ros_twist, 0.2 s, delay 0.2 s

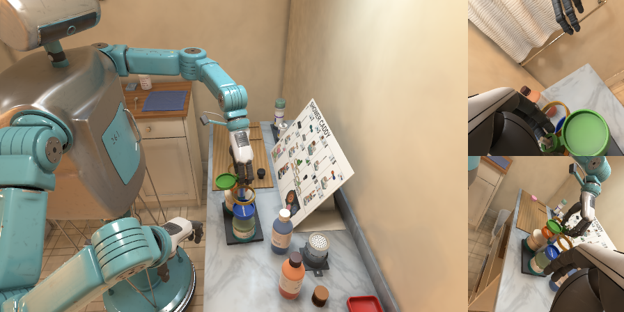R 334 -380 252, 0 0 -100, 50 86 0, 85, tips 15 -3 124, 22 97 125, 4 97 125. L 481 -124 227, -2 -1 -100, -29 96 0, 29, tips 15 -24 125, 21 -67 126, 4 -67 126. Base. Camera 448 -692 787, 2 76 -65, 100 -5 -3

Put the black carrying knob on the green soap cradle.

right_twist: {linear: {x: 0.000, y: 0.000, z: 0.000}, angular: {x: 0.00, y: 0.00, z: 0.00}}
right_gripper: {position: 0.085}
right_thumb: {thumb_x: 0.000, thumb_y: 0.000, thumb_z: 0.000}
right_index: {index_x: 0.000, index_y: 0.000, index_z: 0.000}
right_middle: {middle_x: 0.000, middle_y: 0.000, middle_z: 0.000}
left_twist: {linear: {x: 0.000, y: 0.000, z: 0.000}, angular: {x: 0.00, y: 0.00, z: 0.00}}
left_gripper: {position: 0.037}
left_thumb: {thumb_x: 0.000, thumb_y: 0.000, thumb_z: 0.000}
left_index: {index_x: 0.000, index_y: 0.000, index_z: 0.000}
left_middle: {middle_x: 0.000, middle_y: 0.000, middle_z: 0.000}
cmd_vel: {linear: {x: 0.000, y: 0.000}, angular: {z: 0.00}}
